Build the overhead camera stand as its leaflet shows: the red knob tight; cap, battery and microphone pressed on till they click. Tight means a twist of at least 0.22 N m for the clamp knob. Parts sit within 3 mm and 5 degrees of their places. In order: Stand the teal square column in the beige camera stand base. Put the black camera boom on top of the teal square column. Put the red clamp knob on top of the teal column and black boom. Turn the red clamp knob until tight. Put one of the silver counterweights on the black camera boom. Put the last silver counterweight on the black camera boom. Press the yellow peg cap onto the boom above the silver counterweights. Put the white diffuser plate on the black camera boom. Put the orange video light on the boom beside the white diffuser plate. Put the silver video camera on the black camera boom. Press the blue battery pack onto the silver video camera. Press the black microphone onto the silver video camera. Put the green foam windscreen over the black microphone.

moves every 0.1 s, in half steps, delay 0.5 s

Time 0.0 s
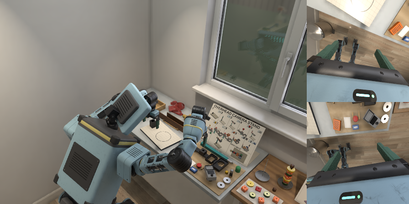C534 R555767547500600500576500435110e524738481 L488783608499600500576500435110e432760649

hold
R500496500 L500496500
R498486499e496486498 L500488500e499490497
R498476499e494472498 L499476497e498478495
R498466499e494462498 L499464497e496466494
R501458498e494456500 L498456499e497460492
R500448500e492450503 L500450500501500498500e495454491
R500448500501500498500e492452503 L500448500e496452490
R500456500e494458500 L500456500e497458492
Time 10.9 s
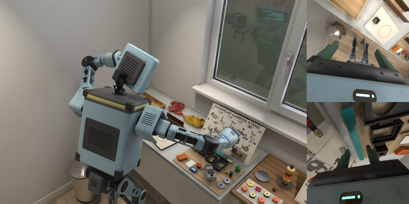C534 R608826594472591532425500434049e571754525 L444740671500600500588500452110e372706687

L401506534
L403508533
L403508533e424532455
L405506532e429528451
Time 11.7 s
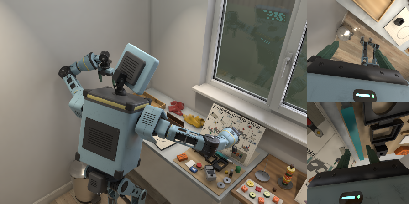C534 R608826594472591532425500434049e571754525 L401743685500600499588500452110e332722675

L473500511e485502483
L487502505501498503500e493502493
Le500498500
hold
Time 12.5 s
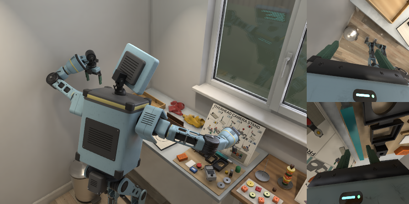C534 R608826594472591532425500434049e571754525 L379745692499600500588500452110e318725662

R499532502500502500500
R499538502
R499536502
R499528502
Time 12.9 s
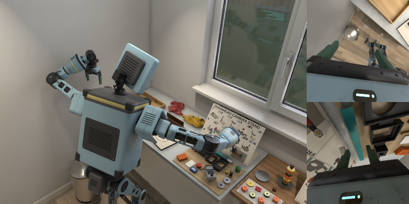C534 R608827594472591532425500434049e571754525 L379745692499600500588501452110e318725662

R499520502
R500514500
hold
hold
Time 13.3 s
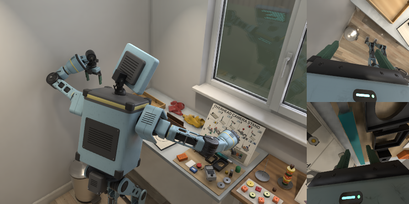C534 R608834594472591532425500434049e571757526 L379745692499600500588501452110e318725662

R500500500500502500460
R500500500500502500460
R500500500500500500460
R500500500500500500467
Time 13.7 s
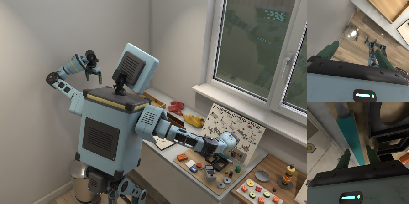C534 R608838594472591532425500434049e571760528 L379745692499600500588501452110e318725662

hold
hold
hold
hold
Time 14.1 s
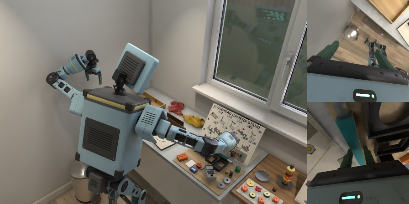C534 R608838594472591532424500435024e570760528 L379745692499600500588501452110e318725662

R500482500
R499460502
R493432507
R482414512500498500500
R466418521498490496500
R454434529495482494500
R451450529491476492500
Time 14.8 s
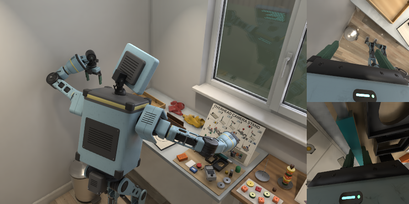C534 R607837594472591532424500435024e571759527 L379745692499600500588501452110e318725662

R452462530490470490500
R454472529489468488500
R455476527490468486500
R458480527492468487500
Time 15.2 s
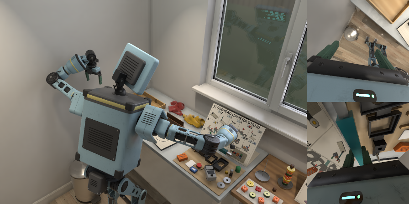C534 R602819598473592529428501431024e571750523 L379745692499600500588501452110e318725662

R459484525493468485500
R460486526493468485500e505508525
R460486526495468487500
R463486526496468485500
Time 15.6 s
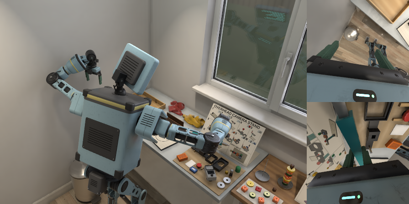C534 R591811604477596515445500417024e572751527 L379745692499600500588501452110e318725662

R464486524497468483500
R464486524499468484500
R466488525499468484500
R468488526499468484500
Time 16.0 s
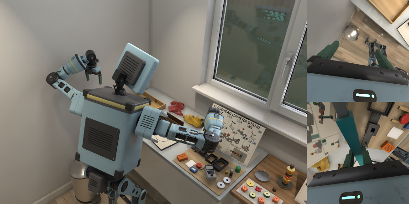C534 R583808609484599506464500407024e573753531 L379745692499600500588501452110e318725662

R468486526500468486500
R468486526501468484500
R469486525502468482500
R469488525504468483500
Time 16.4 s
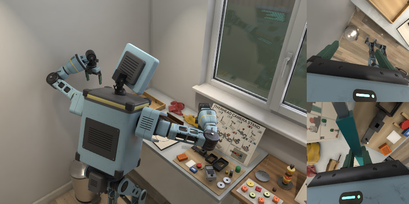C534 R574805615497600501492500400024e574757539 L379745692499600500588501452110e318725662

R468488526505468486500
R469488527505468486500
R468488529506468485500
R468486529509468484500
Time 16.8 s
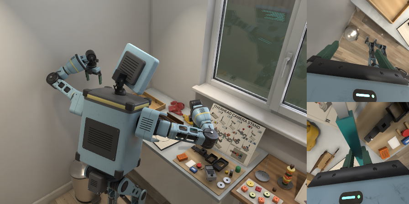C534 R567802621510599502517500401024e574759545 L379745692499600500588501452110e318725662

R468486529509468487500
R468486526509468487500
R466488528511468488500e500498514
R468486529511468488500e501496513
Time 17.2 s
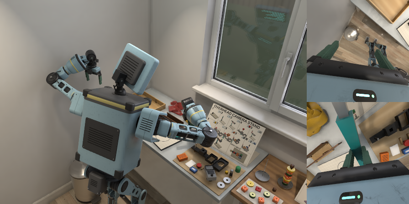C534 R560800627521597509540500409024e573761551 L379745692499600500588501452110e318725662

R467486531511468488500
R465486530512468489500
R464486528514466490500
R464486528514468490500
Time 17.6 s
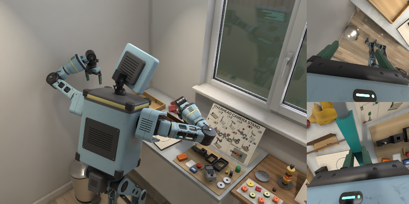C534 R554798632527594520559500419024e573761554 L379745692499600500588501452110e318725662

R462486530515468493500
R462486530515468493500
R461486529515468493500
R461486529516468494500
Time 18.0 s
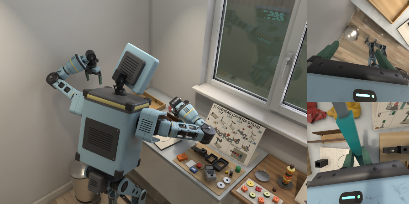C534 R546794639529588537579500439024e573762557 L379745692499600500588501452110e318725662

R459486528518468495500
R458484529517468497500
R458484529516466499500e499498502
R456484528516466499500e502498501
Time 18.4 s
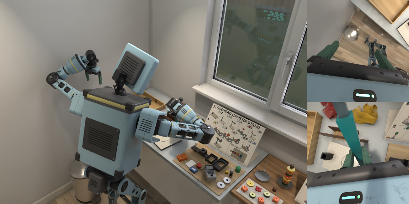C534 R539792645524583551591500458024e572763558 L379745692499600500588501452110e318725662

R455484527517468500500e499502502
R452484528517468500500e497506505
R452482528519468501500e497504508
R449484528517468504500e498506511
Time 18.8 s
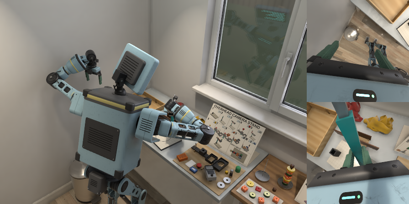C534 R528788653510573567599500485024e572764559 L379745692499600500588501452110e318725662

R448482527517468504500
R445482528517468504500
R440486527515468506500
R439486529515468506500
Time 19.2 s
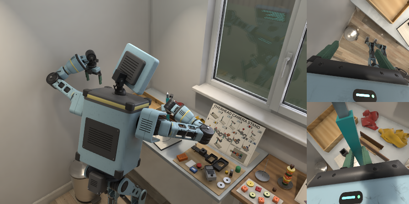C534 R518785659493564576600500510024e571765560 L379745692499600500588501452110e318725662

R439490526514470507500
R444498525513474506500
R454504522509480504500
R471514514505488503500
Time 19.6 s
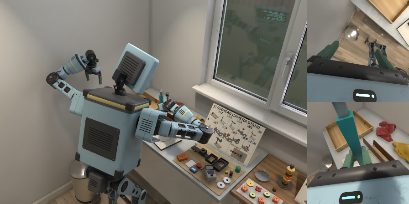C534 R506782666471554579594500534024e570767565 L379745692499600500588501452110e318725662

R489522505
R498516499
hold
hold
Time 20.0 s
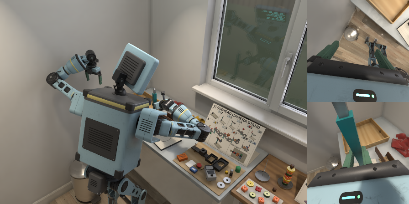C534 R493780672452544576585499553024e567769572 L379745692499600500588501452110e318725662

hold
R503500499
R506500499502502501500
R506502499
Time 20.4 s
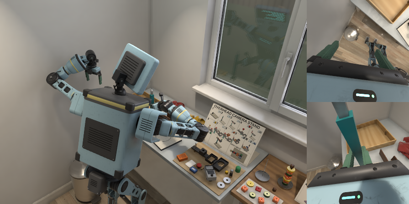C534 R491784673449542575583500556024e566771572 L379745692499600500588501452110e318725662

R503506499
R502510501
R500512500
R498512499
R498510499
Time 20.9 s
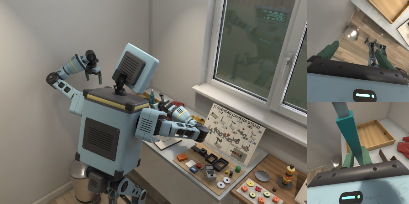C534 R492784673450541576583500555024e566772571 L379745692499600500588501452110e318725662

R500508500
R500510500
R500510500
R501510498
